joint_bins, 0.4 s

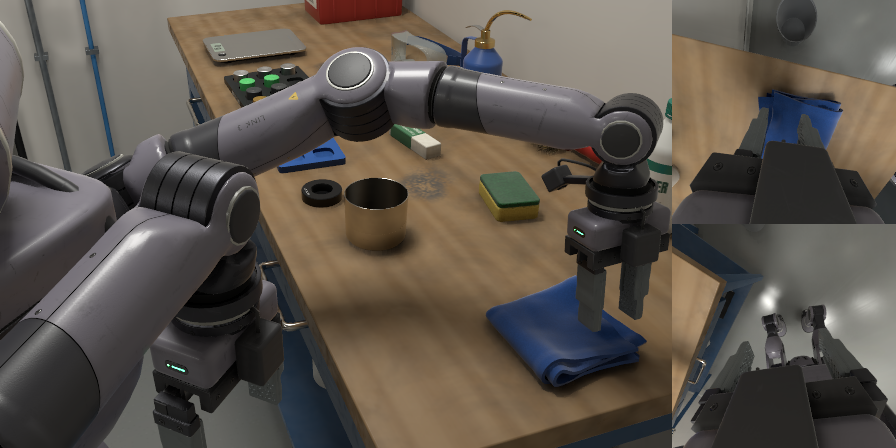R joints 114 3 -80 89 -66 101 -90, 339 34 1013, 0 0 -100, 0 -100 0, 94. L joints -61 142 49 48 126 -83 -42, 583 412 943, 11 -9 -99, -69 -73 -1, 44. Torso joints 255. Camera 604 -294 1464, -38 75 -53, 90 44 -2

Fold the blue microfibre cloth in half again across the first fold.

128 128 128 128 128 128 128 255 118 127 129 126 129 137 125 119 128
